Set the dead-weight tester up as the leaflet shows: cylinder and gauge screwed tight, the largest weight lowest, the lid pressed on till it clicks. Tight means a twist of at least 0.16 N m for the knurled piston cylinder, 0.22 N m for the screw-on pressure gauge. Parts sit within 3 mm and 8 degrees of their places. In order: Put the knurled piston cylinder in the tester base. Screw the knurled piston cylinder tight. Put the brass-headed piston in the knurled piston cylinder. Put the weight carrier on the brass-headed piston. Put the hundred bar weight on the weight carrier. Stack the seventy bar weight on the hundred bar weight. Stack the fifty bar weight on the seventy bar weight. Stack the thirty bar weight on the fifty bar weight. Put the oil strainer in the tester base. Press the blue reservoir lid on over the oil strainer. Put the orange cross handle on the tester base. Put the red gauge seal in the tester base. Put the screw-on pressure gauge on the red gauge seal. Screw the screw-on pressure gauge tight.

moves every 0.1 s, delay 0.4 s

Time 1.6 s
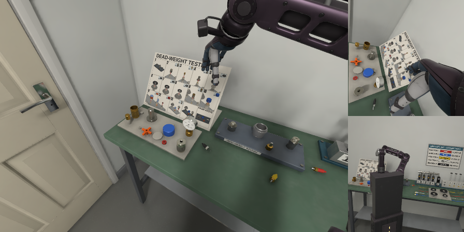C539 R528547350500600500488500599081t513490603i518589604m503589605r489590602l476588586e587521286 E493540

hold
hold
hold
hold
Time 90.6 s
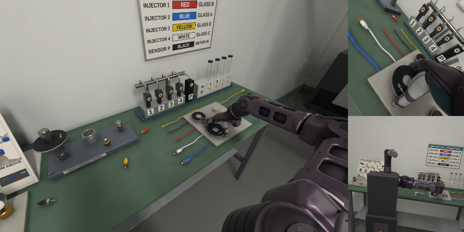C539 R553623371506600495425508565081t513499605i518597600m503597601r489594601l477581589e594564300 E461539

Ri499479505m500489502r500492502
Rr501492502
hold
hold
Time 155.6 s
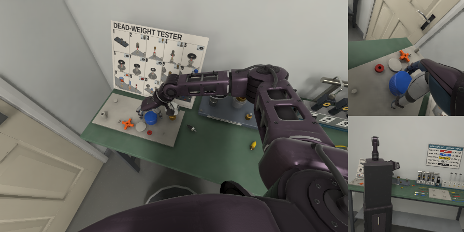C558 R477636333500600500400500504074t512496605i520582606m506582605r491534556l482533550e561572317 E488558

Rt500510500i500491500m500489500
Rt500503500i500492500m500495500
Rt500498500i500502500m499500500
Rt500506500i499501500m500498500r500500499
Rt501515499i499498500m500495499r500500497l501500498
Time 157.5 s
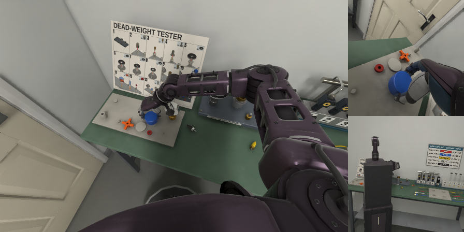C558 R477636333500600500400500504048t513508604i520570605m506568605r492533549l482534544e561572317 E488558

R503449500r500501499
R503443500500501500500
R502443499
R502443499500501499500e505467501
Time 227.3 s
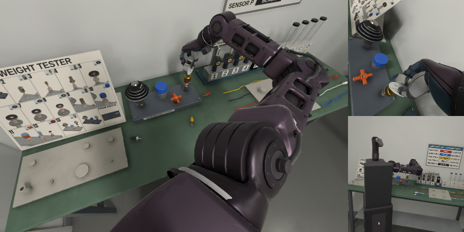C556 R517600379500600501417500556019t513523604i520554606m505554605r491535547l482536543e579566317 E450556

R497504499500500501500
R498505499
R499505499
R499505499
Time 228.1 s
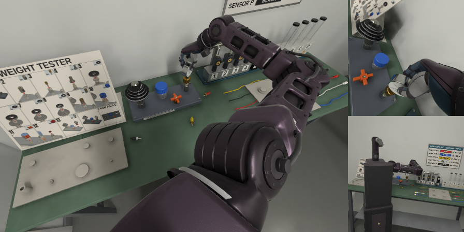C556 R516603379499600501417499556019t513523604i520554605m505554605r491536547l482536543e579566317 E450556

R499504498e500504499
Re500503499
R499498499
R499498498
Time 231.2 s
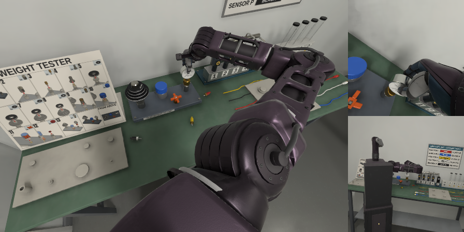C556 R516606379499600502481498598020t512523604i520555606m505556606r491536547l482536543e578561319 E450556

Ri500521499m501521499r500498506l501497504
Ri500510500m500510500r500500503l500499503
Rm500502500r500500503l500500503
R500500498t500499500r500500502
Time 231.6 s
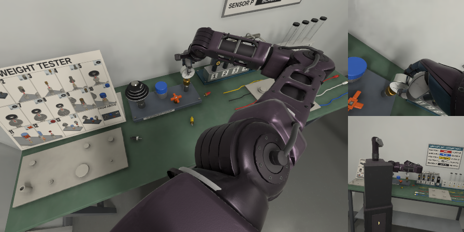C556 R516606379500600502482498598034t512516604i520562606m504563606r492536548l482535543e578561319 E450556

R506500495499500500500
R511499492r500500501l500500501e508500491
R510499493499500499500r500500501
hold
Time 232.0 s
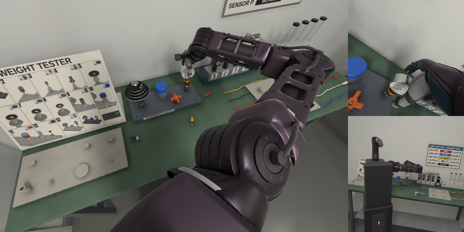C556 R516606379500600502482498598075t513496604i520583605m505583605r492534553l482533548e578561319 E450556

hold
hold
hold
hold
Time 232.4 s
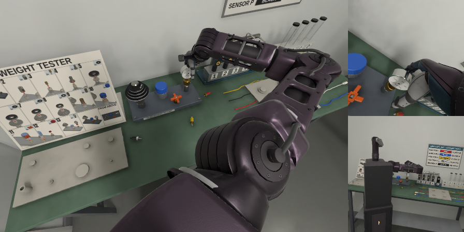C556 R519606377500600501482499598074t513496604i520583606m505583605r492534555l482533550e580561316 E450556

R510499493500498500500
R520499485500496500500
R522499475500494500500
R513500469500494500500
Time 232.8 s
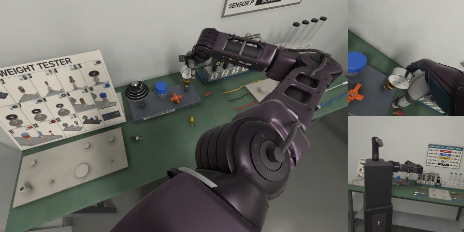C556 R519606377501600500482500598074t513496604i520583606m505583605r492534555l482533550e581561316 E450556

R499501468500494500500i499496501e512509480
R486500472500494500500i500496501e505502492
R474500483500493500500i500496500e497490508
R469500495499493500500i501498500e490487519
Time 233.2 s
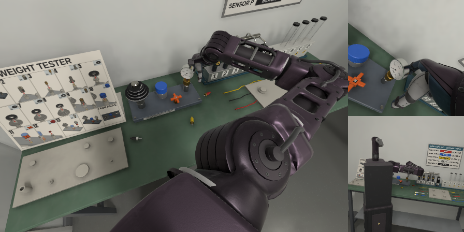C556 R526606370500600500476500597076t513496604i520586605m505583605r492534555l482533550e585564309 E450556

R470501510499493500500
R475500521499494500500i501502500m502502500
R487500530500494500500
R500500533500494500500
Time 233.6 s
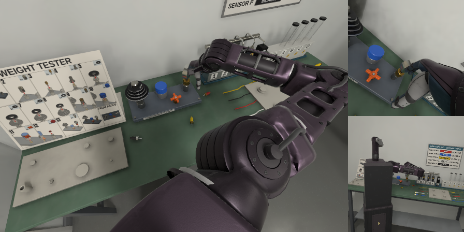C556 R521606362500600501468499595073t513496604i519580606m505582605r492534555l482533550e588564306 E450556

R515499530500494500500m500503499
R526499522501494500500m499502499
R532499509501494500500
R534499496501494500500m498500500e517510476
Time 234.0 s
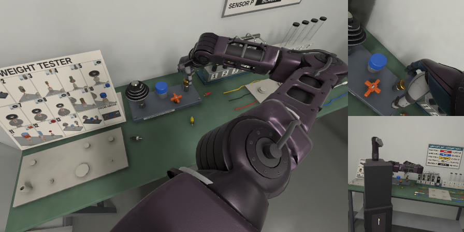C556 R514607370500600500460500592073t513496604i520582606m506581606r492534555l482533550e582560315 E450556

R528499483500494500500e518513472
R519500474500494500500
R504499469500494500500m500499500
R492499470500494500500i500496500
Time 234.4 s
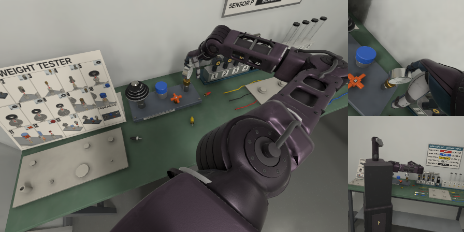C556 R523606377500600500453500588076t513496604i520583605m506586604r492534555l482533550e584560313 E450556

R478499477500494500500i501497500
R471500488500494500500i501499500
R468500502499493500500
R471501515499493500500i500501500m502502500
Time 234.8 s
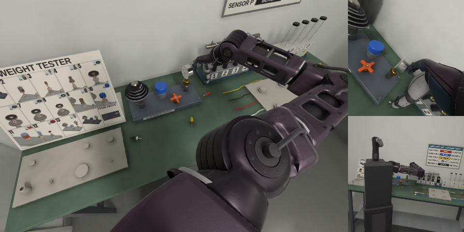C556 R529606368500600501446499584075t513496604i519583605m505583605r492534555l482533550e589564303 E450556

R480501527500494499500i500501500e482495527
R492501533500494500500m501504500
R507500532500494500500i500501500
R518501526500494500500m499502500
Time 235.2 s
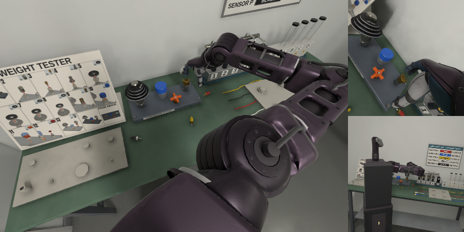C556 R520606365500600500439500579072t513496604i520581605m505580605r492534555l482533550e588562306 E450556

R528500515501494500500m498501500
R532500504501494500500
R531500490500495500500
R526500479500495500500m500498500e515511476
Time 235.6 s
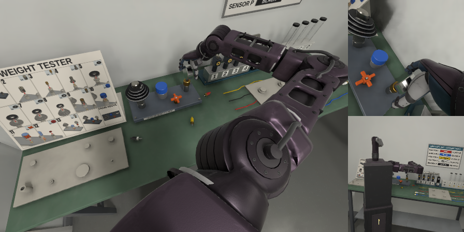C556 R519607376500600500432500574075t513496604i520582605m507584605r492534555l482533550e583561314 E450556

R513500470500494500500i500496501e514510476
R500498468500493500500i501496501e511508480
R485498473500493499500i501497501m500499500e505502491
R475499482500494499500e499500502
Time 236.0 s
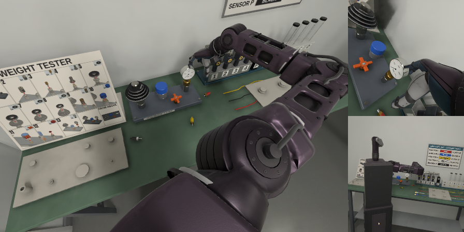C556 R530607377500600500427500568077t513496604i519586604m505584605r492534555l482533550e586562309 E450556

R469499496500494500500i501500500
R467500508499494500500i500501500
R473500521500493500500m501504500
R483501529500494500500m501505500
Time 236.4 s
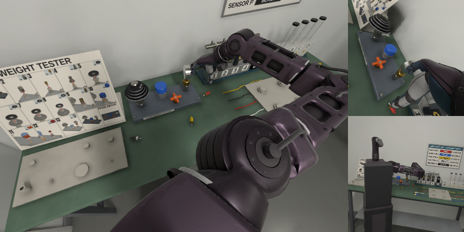C556 R529607367500600501422500562073t513496604i520581606m504582605r492534555l482533550e590564302 E450556

R499501532500494500500m500504500
R511500531500494500500
R522499523500494500500
R523499513501495500500m498500500
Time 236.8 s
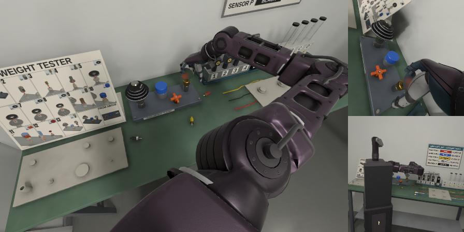C556 R519607370500600501416500555073t513496604i520582606m506581605r492534555l482533550e586562310 E450556

R497499500501497500500m499498500
R469499490t500504500i499500500m499496500
R466500489m500495500
R482500495i500501500m500495500
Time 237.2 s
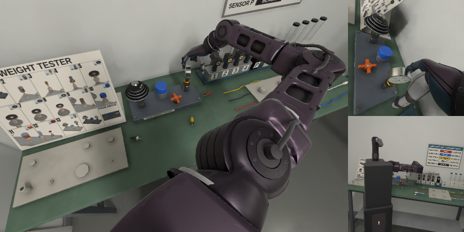C556 R524607381500600500412500548076t513496604i520583605m506586605r492534555l482533550e581559316 E450556

Rt500505500i500496500m500498500
R500500500t500501500m500498500
Rt500499500i500496500
hold
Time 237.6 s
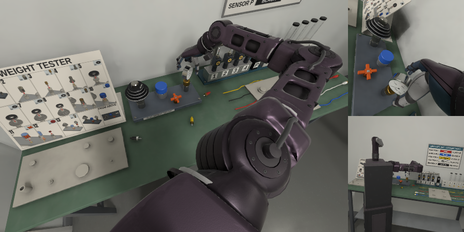C556 R517607379500600501411500546070t513499604i519584605m505581605r492534555l482533550e579558318 E450556

hold
hold
Rt500506500i500495500m500494500
R500499499500501500500t500505500i500496500m500495500
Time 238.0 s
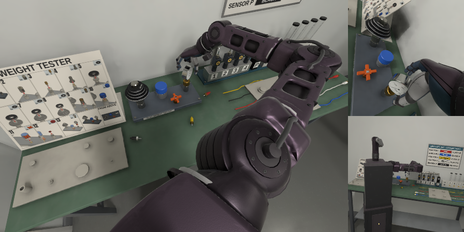C556 R517607379500600501411500546066t513500604i519579606m505579605r492534555l482533550e579558319 E450556

Rt500505500i500496500m500495500
R500499499500502500500t500505500i501496500m500495500
R499500500500503500500t500505500m500495500
R499500500500506500500t500505500i500496500m500495500e501505498
R499499500500516500500t500504500i500496500m500495500
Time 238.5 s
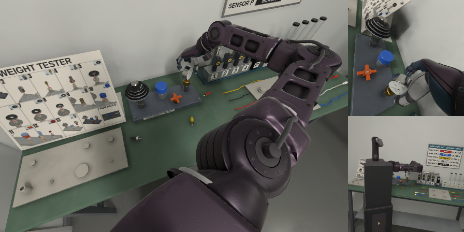C556 R517607379500600501412500547059t513504604i519575606m505574605r492534555l482533550e579558319 E450556

R499499499500527500500t500504500i500496500m500495500
R499499499500534500500t500504500i500495500m500495500
R499499499500535500500t500504500i500495500m500495500
R499499499500531500500t500504500i500495500m500495500
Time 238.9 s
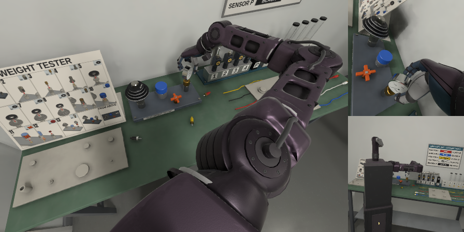C556 R517607379500600500414500551049t513509604i520571606m505569605r492534555l482533550e579558318 E450556

R499500500500525500500t500504500i500494500m500495500
R500500500500521500500t500504500i500494500m500500499
R501500499500520500500t500504500i500494500
R500500498500520500500t500499500i500494500
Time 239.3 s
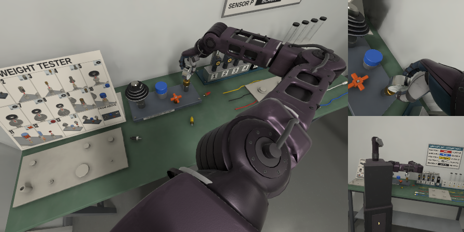C556 R517607379500600500440500580038t513514604i520565606m505563605r492534555l482533550e581559317 E450556

R500500499500519500500t500499500i500494500
R499500499500516500500i500494500m499500500
R500500499500513499500i500494500
R500500499500510499500t501509498i499496498m500496499
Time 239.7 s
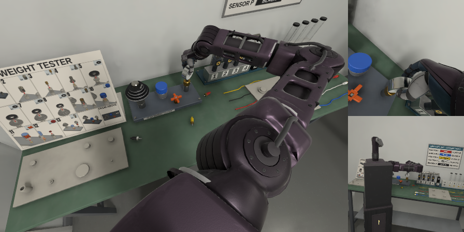C556 R517607379500600500468500595031t513517605i520558606m505563605r492534555l482533550e580558318 E450556

R500500499500509500500t503525493i498489495m500488496r500500498l501500498
R500500498500509500500t505537485i497483492m499481493
R500499499500510500500t506539483i497481492m499480493r500500498
R500499499500510500500i496480491m499480493r500500498l500500498
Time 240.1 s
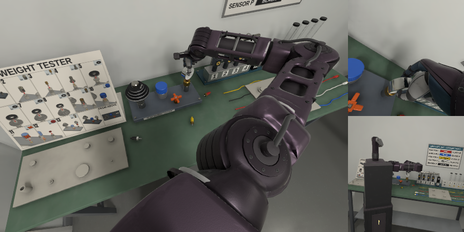C556 R517607379500600500489500599030t512516605i520553606m505565605r492534555l482533550e577557320 E450556

R500499499500510500500m499479493r500500498
R500499499500509500500t508537482m498479492r500500498l500500498
R500499499500509500500r500500498l500500498
R500499499500507500500
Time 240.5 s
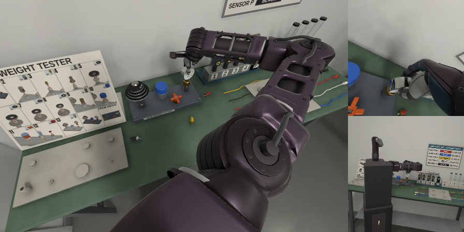C556 R517607379500600500502500600023t511521604i522551605m506562604r492534553l482533548e576556322 E450556

R500499499500506500500t509537482i494482492r500500498l500501498
R500499499500504500500
R500499499500504500500
R501499499500504500500t511537482i495480491r500501499l500501499
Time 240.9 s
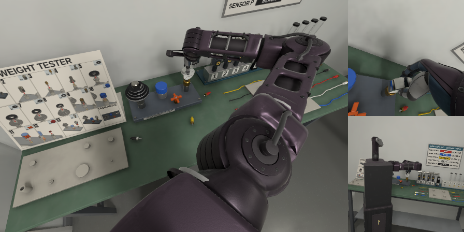C556 R517607379500600500514500599022t510521604i523550605m506562605r492534551l482533546e574555324 E450556

hold
R501499498500502499500
Rt511538481r500501499
hold
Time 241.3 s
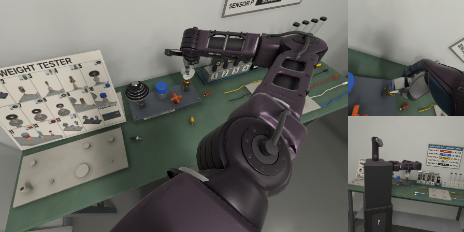C556 R516607379500600500519500598022t509521604i521550605m505562605r492534549l482534544e573555325 E450556

hold
Rt506521494i495490496m499489497
Rt500499500i500499500m500499500
R501499498t500498500i501502500m500502500
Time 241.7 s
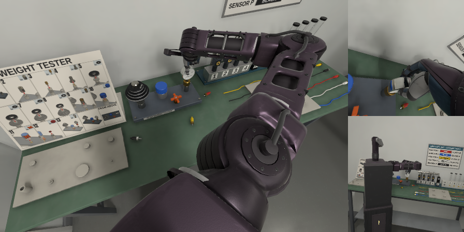C556 R516607379501600500522500598022t510521604i523549605m506562605r492535548l482535543e572555325 E450556

Rt500496500i501503500m500504500
Rt501491499i502515499m500510499r500500501l500500501
Rt502489500i500520499m499513500r500497503l500500503
Rt502493501i498515500m499510500r500499505l500499503
Rt501498500i496505500m499500500r500499503l501497503
